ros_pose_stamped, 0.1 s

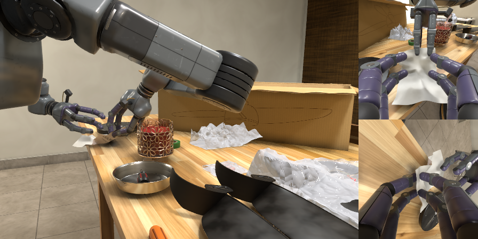R 511 -45 58, -2 61 -79, 2 79 61, 0, tips 22 -6 178, 22 12 177, -22 8 178, -22 -9 177. L 520 63 76, 9 -96 -25, -100 -10 0, 50, tips 22 35 176, 22 -34 176, -22 -34 176, -22 34 176. Camera -379 -660 296, 91 38 -18, 39 -92 0
right_pose: {position: {x: 0.5106, y: -0.0449, z: 0.0577}, orientation: {x: -0.006, y: -0.947, z: -0.322, w: 0.014}}
right_gripper: {position: 0.0000}
right_thumb: {thumb_x: 0.0220, thumb_y: -0.0060, thumb_z: 0.1776}
right_index: {index_x: 0.0221, index_y: 0.0117, index_z: 0.1771}
right_middle: {middle_x: -0.0221, middle_y: 0.0076, middle_z: 0.1779}
right_ring: {ring_x: -0.0221, ring_y: -0.0094, ring_z: 0.1775}
left_pose: {position: {x: 0.5196, y: 0.0630, z: 0.0760}, orientation: {x: 0.586, y: -0.532, z: 0.453, w: 0.410}}
left_gripper: {position: 0.0496}
left_thumb: {thumb_x: 0.0218, thumb_y: 0.0346, thumb_z: 0.1761}
left_index: {index_x: 0.0221, index_y: -0.0343, index_z: 0.1761}
left_middle: {middle_x: -0.0221, middle_y: -0.0341, middle_z: 0.1764}
left_ring: {ring_x: -0.0221, ring_y: 0.0343, ring_z: 0.1762}

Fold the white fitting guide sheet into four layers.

right_pose: {position: {x: 0.5108, y: -0.0456, z: 0.0539}, orientation: {x: -0.002, y: -0.945, z: -0.327, w: 0.013}}
right_thumb: {thumb_x: 0.0221, thumb_y: 0.0197, thumb_z: 0.1636}
right_index: {index_x: 0.0221, index_y: -0.0231, index_z: 0.1584}
right_middle: {middle_x: -0.0221, middle_y: -0.0282, middle_z: 0.1565}
right_ring: {ring_x: -0.0221, ring_y: 0.0250, ring_z: 0.1571}
left_pose: {position: {x: 0.5225, y: 0.0392, z: 0.0773}, orientation: {x: 0.588, y: -0.530, z: 0.454, w: 0.408}}
left_gripper: {position: 0.0498}
left_thumb: {thumb_x: 0.0218, thumb_y: 0.0338, thumb_z: 0.1760}
left_middle: {middle_x: -0.0221, middle_y: -0.0335, middle_z: 0.1763}
left_ring: {ring_x: -0.0221, ring_y: 0.0339, ring_z: 0.1762}
